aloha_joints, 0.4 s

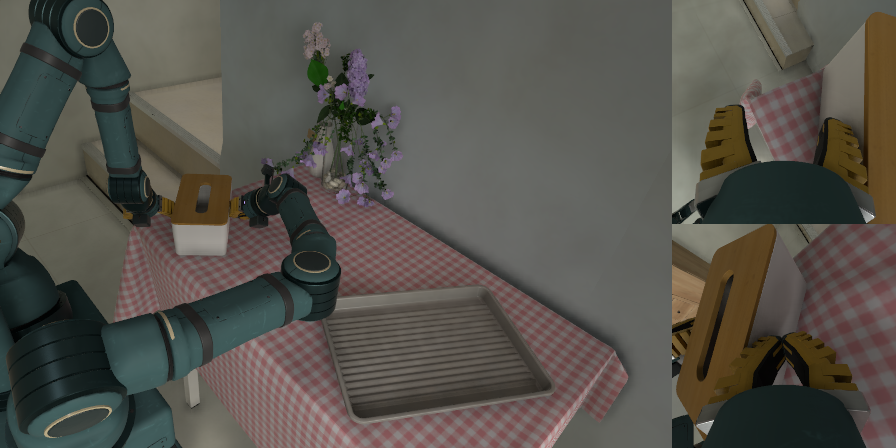R joints 11 90 66 73 -53 48 -21, 582 221 65, -14 76 -63, 88 -20 -43, 0. L joints -19 33 -38 145 38 -38 2, 413 344 59, 42 49 -76, 81 -59 6, 70. Torso joints 5. Camera -12 -640 779, 61 55 -57, 72 -69 11
[-0.325, 0.568, -0.668, 2.532, 0.661, -0.660, 0.043, 0.81, 0.198, 1.579, 1.152, 1.278, -0.933, 0.831, -0.364, 0.00, 0.005]

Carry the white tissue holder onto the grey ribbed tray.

[-0.343, 0.581, -0.666, 2.513, 0.693, -0.647, 0.033, 0.80, 0.192, 1.577, 1.143, 1.296, -0.937, 0.815, -0.350, 0.00, 0.005]
